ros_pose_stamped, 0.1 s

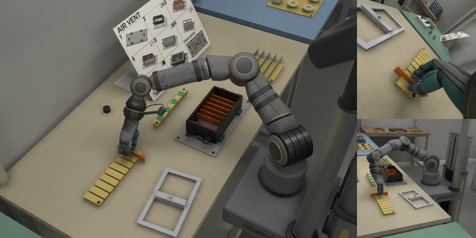R 510 176 889, 0 0 -100, 0 100 0, 12, tips 13 27 105, 20 51 105, 5 51 105. Base. Camera -80 847 1922, 37 -60 -71, -86 -51 -2
pose: {position: {x: 0.5104, y: 0.1764, z: 0.8893}, orientation: {x: -0.001, y: -1.000, z: 0.001, w: 0.000}}
gripper: {position: 0.0121}
thumb: {thumb_x: 0.0126, thumb_y: 0.0267, thumb_z: 0.1048}
index: {index_x: 0.0200, index_y: 0.0513, index_z: 0.1050}
middle: {middle_x: 0.0049, middle_y: 0.0515, middle_z: 0.1053}
base: {forward: 0.0000, left: 0.0000, turn_left: 0.000}

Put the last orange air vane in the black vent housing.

pose: {position: {x: 0.5109, y: 0.1765, z: 0.8892}, orientation: {x: -0.001, y: -1.000, z: 0.000, w: 0.000}}
gripper: {position: 0.0105}
thumb: {thumb_x: 0.0127, thumb_y: 0.0287, thumb_z: 0.1048}
index: {index_x: 0.0200, index_y: 0.0503, index_z: 0.1050}
middle: {middle_x: 0.0049, middle_y: 0.0500, middle_z: 0.1053}
